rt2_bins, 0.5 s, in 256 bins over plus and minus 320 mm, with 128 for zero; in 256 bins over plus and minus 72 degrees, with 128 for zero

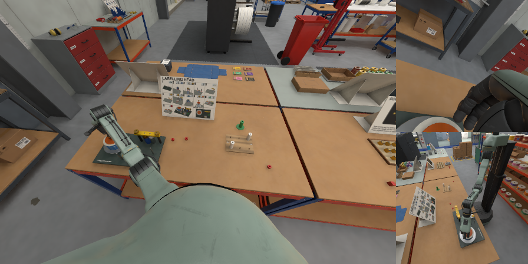R 528 624 120, 2 3 -100, 47 88 3, 46, tips 21 20 149, 30 85 150, 8 85 150, -13 48 79. Base. Head 7 52. Camera 104 8 769, 61 8 -79, 12 -99 0

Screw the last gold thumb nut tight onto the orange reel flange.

0 124 135 128 128 128 137 196 128 130 128 128 128 128 128 128 128 128 128 128 128 128 128 128 128
